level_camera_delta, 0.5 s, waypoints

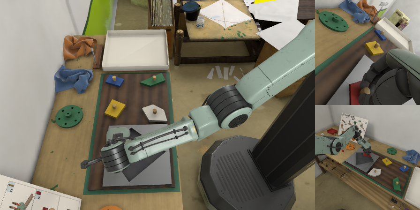R -149 823 392, 0 100 2, -12 -2 99, 9, tips 20 43 148, 30 71 149, 8 70 149, -13 50 71. Camera 876, 0 80 60, 100 0 0

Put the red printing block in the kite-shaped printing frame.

R500499500500500500503t500499500i500501500m500502500r500500500
